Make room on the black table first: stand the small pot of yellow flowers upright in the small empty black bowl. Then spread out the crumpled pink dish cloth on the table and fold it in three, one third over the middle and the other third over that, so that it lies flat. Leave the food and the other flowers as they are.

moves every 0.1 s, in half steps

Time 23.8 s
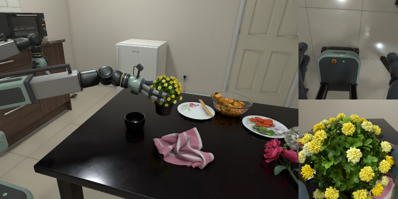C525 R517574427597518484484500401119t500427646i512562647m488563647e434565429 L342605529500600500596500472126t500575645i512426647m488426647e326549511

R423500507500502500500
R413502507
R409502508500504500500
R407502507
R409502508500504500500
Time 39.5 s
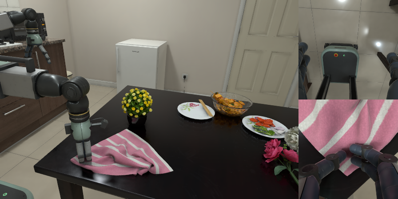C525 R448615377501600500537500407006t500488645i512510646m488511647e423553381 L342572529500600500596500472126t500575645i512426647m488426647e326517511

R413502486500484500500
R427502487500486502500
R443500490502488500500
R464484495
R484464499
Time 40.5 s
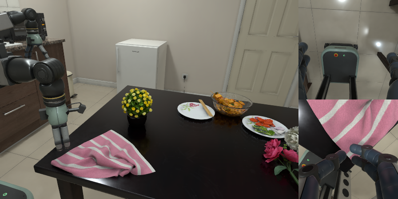C525 R434601379500600501541501409006t500488645i512510646m488512647e409542382 L342572529500600500596500472126t500575645i512426647m488426647e326517511

R509466584500540500500
R509476584500538500500
R507482575500534500500
R506484558500526500500
R503488544500520500500
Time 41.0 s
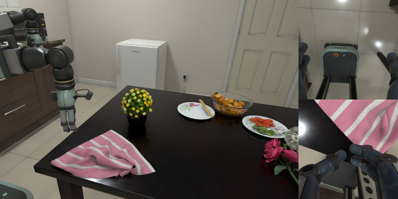C525 R436596395500600500517500401005t500488645i512510646m488511647e410538395 L342572529500600500596500472126t500575645i512426647m488426647e326517511

hold
R500496512
R499498504
hold
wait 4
R500500500
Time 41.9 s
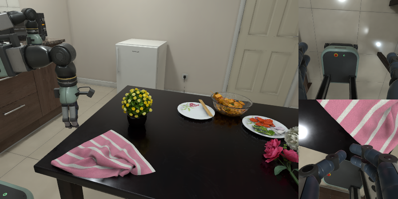C525 R436595398500600500512500401005t500488645i512510646m488511647e411537397 L342572529500600500596500472126t500575645i512426647m488426647e326517511

hold
hold
hold
R507500507500506500500
R518504514500514500500
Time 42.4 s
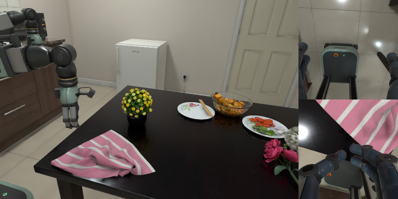C525 R437596398500600500510500401005t500488645i512510646m488511647e411538397 L342572529500600500596500472126t500575645i512426647m488426647e326517511

R532506523500522500500
R541510529500528500500
R552512537500534500500
R559514543500540500500
R564516546500544500500
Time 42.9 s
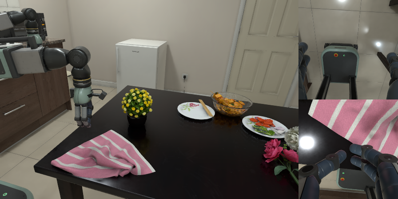C525 R447599405500600500487500401005t500488645i512510646m488511647e420539402 L342572529500600500596500472126t500575645i512426647m488426647e326517511

R566518546500546500500
R566518546500544500500
R564516546500544500500
R555520540500540498500
R543524531500534498500
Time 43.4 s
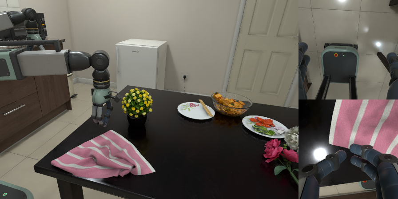C525 R460603414500600500456500410005t500488645i512510646m488511647e435543410 L342572529500600500596500472126t500575645i512426647m488426647e326517511

R528530522500524498500
R520534514
R511540508
R505544505500502500500
R502544502
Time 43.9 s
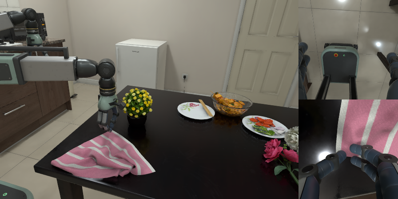C525 R464612417500600500449500414005t500488645i512510646m488511647e439549413 L342572529500600500596500472126t500575645i512426647m488426647e326517511

R497538504500500500500
R488524510500494500500
R475512521500486500500
R458502534500478500500
R446502544500472500500t500499501
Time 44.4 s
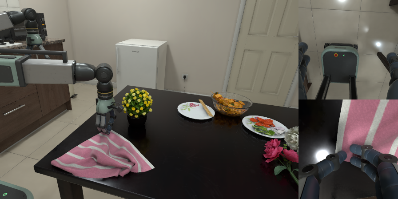C525 R460615421500600500456500410004t500489645i512510646m488510646e436553415 L342572529500600500596500472126t500575645i512426647m488426647e326517511

R438502553500468500500i500501501m500501501
R436502554500466500500t500498501
R438502555500466500500
R441502549500468500500t500497501
R451502541502474502500
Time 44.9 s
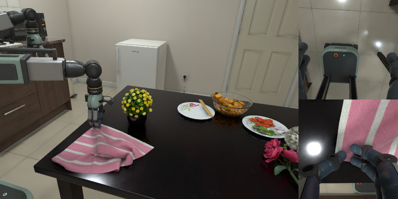C525 R448615431500600500478500402005t500489645i512511647m488510646e424553423 L342572529500600500596500472126t500575645i512426647m488426647e326517511

R461500533502480502500m500502501
R477488522t500498501
R488472510500494500500
R496452499t500499501
R498438489500500500500t500501500m500499500
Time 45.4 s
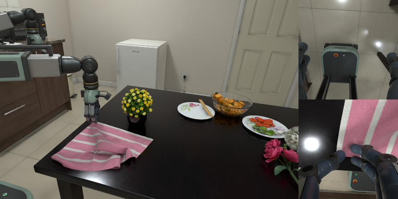C525 R444611434500600500485500401008t500487646i512511647m488512647e420550426 L342572529500600500596500472126t500575645i512426647m488426647e326517511

R499432477500504500500
R497434465500510500500
R495444454500514500500
R496456450500514500500
R497468454500512500500
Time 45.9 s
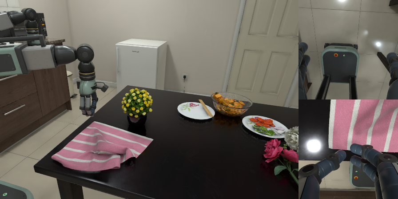C525 R443599426500600501478501403006t500488646i512511647m488511647e419540420 L342572529500600500596500472126t500575645i512426647m488426647e326517511

R499476465500508500500
R499484477
hold
hold
hold
hold
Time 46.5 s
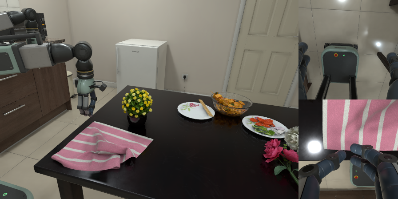C525 R443597422500600501475501403006t500488646i512511647m488511647e419538416 L342572529500600500596500472126t500575645i512426647m488426647e326517511

R507500485
R515504468500498500500
R526506444500494500500
R533508427498492500500
R543512409498490500500
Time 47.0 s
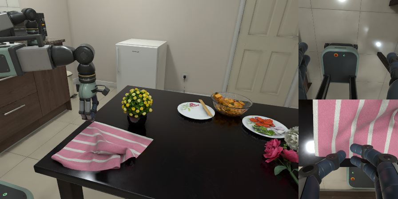C525 R448598412500600500478500402006t500488646i512511647m488511647e422539410 L342572529500600500596500472126t500575645i512426647m488426647e326517511

R550514396498490500500
R554514387500490500500
R555514383500488500500
R555514383498488500500
R554514389498488500500
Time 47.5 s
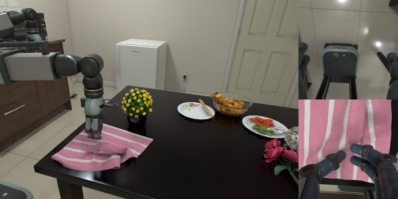C525 R459602388499600500486500401006t500488646i512511647m488511647e434541391 L342572529500600500596500472126t500575645i512426647m488426647e326517511

R547518403498490500500
R537522422498492500500
R523528446498494500500
R516532464
R508540479
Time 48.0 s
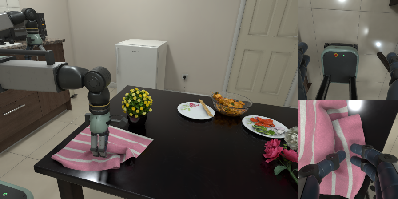C525 R466608374499600500491500400006t500488646i512511647m488511647e441546379 L342572529500600500596500472126t500575645i512426647m488426647e326517511

R504544489
R501544494
R498538498
R495524495500504498500
R492512488500510498500
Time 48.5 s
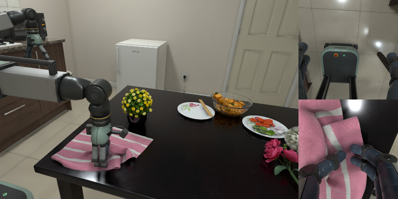C525 R466615373500600499490499400005t500488646i512510646m488511647e442553377 L342572529500600500596500472126t500575645i512426647m488426647e326517511

R487504483500516500500
R484504478500522500500m500501500
R483504476500524502500
R481504476500524500500
R481504476500522502500
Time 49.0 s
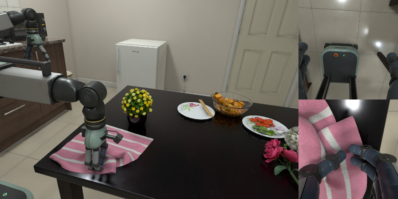C525 R464615368500600500475500403004t500488645i512509646m488510647e439553374 L342572529500600500596500472126t500575645i512426647m488426647e326517511

R481504476500522500500i500503501
R483504476500524502500
R483504476500524502500i500504501
R483504476500524502500t500499500m500502500
R483504476500522500500
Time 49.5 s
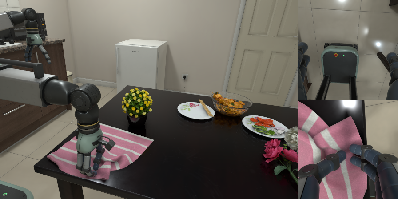C525 R460615363500600500460500408005t500488645i512510646m488511646e436553369 L342572529500600500596500472126t500575645i512426647m488426647e326517511

R484504478500520500500i500504502
R487500483498516500500
R490486488
R495468495
R499448506500502502500m500499500
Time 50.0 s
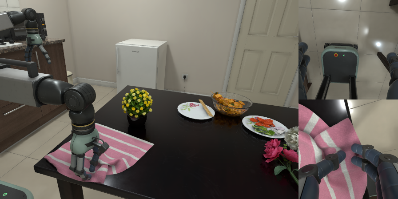C525 R458613360500600499452500412008t500487645i512513648m488512646e434552367 L342572529500600500596500472126t500575645i512426647m488426647e326517511

R502436519i500499500
R507436544500498500500i500498499
R512444572500496500500
R514458599500494500500t500501500
R517468614500494500500
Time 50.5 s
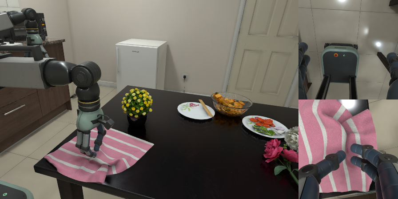C525 R460602373500600499454499411006t500488645i512512647m488511646e435542375 L342572529500600500596500472126t500575645i512426647m488426647e326517511

R518474618500494500500i500499500
R519478614
R518480602502496500500
R514484589502496500500
R511486568502496500500
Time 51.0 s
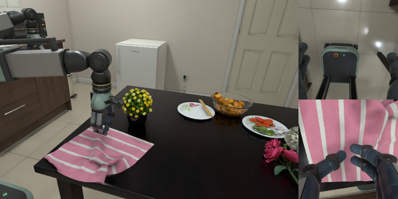C525 R464598395499600499457499410005t500488645i512511647m488511646e439539394 L342572529500600500596500472126t500575645i512426647m488426647e326517511

R506490550
R504492529500498500500
hold
hold
hold
hold
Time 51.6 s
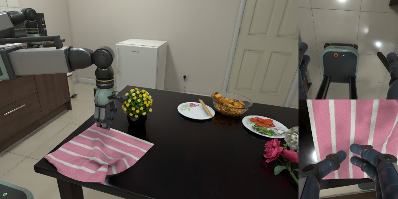C525 R465597400499600499458499409005t500488645i512511647m488511646e441538399 L342572529500600500596500472126t500575645i512426647m488426647e326517511

R501500494500494500500
R503502484500488500500
R508504473500478500500
R511504466500472498500
R515506458500466498500
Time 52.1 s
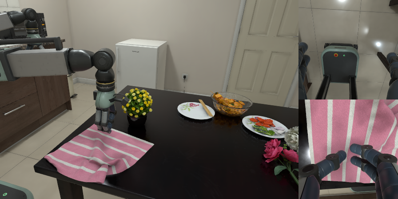C525 R467598395500600500470499405005t500488645i512511647m488511646e442539396 L342572529500600500596500472126t500575645i512426647m488426647e326517511

R518506453500460500500
R519508449500456500500
R519508447500454500500
R519510447500456500500
R519510447500456500500
